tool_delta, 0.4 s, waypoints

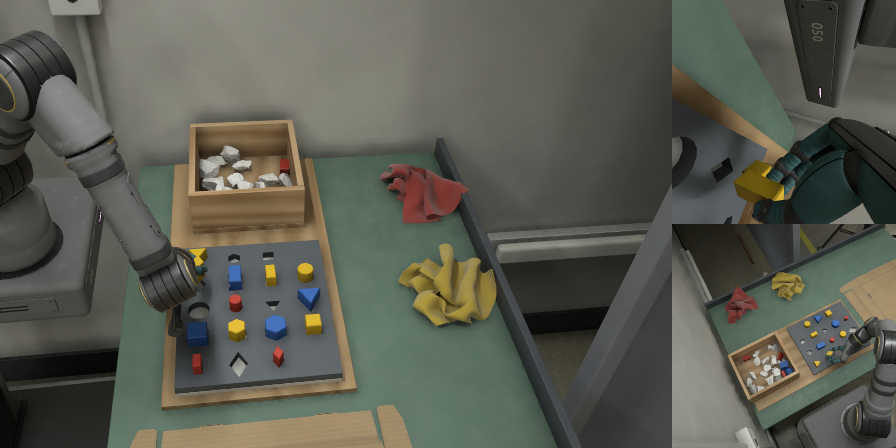R -203 810 775, 45 64 62, -84 6 54, 15, tips 13 19 104, 17 46 105, 4 47 105. Base. Camera 897, 3 67 74, 100 -5 0

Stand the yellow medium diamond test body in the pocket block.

R507500505500499499486t501514497i499491497m500495498
